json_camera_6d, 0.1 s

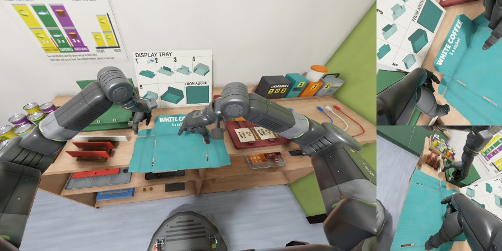R 19 46 488, 2 65 76, -94 -25 24, 72, tips 16 -12 123, 15 105 124, 6 44 74, -10 40 66, -21 39 60. L -193 6 526, -23 81 54, -30 47 -83, 39, tips 15 -9 125, 15 -84 126, 6 -43 74, -10 -40 66, -21 -39 60. Base. Head -5 44. Camera 496, 1 -67 -74
{"right": {"position": [0.019, 0.046, 0.488], "rotation": [-0.344, 0.720, -0.603, -0.939, -0.251, 0.236], "gripper": 0.072, "thumb": [0.016, -0.012, 0.123], "index": [0.015, 0.105, 0.124], "middle": [0.006, 0.044, 0.074], "ring": [-0.010, 0.040, 0.066], "little": [-0.021, 0.039, 0.060]}, "left": {"position": [-0.193, 0.006, 0.526], "rotation": [0.924, 0.357, -0.139, -0.304, 0.465, -0.831], "gripper": 0.039, "thumb": [0.015, -0.009, 0.125], "index": [0.015, -0.084, 0.126], "middle": [0.006, -0.043, 0.074], "ring": [-0.010, -0.040, 0.066], "little": [-0.021, -0.039, 0.060]}, "base": [0.000, 0.000, 0.000], "head": [-0.086, 0.767]}

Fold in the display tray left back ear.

{"right": {"position": [0.012, 0.053, 0.486], "rotation": [-0.261, 0.745, -0.613, -0.965, -0.198, 0.170], "gripper": 0.072, "thumb": [0.015, -0.012, 0.123], "index": [0.016, 0.106, 0.124], "middle": [0.006, 0.044, 0.074], "ring": [-0.010, 0.040, 0.066], "little": [-0.021, 0.039, 0.059]}, "left": {"position": [-0.199, -0.002, 0.530], "rotation": [0.955, 0.291, -0.060, -0.193, 0.451, -0.871], "gripper": 0.039, "thumb": [0.015, -0.010, 0.125], "index": [0.015, -0.084, 0.126], "middle": [0.006, -0.043, 0.074], "ring": [-0.010, -0.041, 0.066], "little": [-0.021, -0.039, 0.060]}, "base": [0.000, 0.000, 0.000], "head": [-0.086, 0.767]}
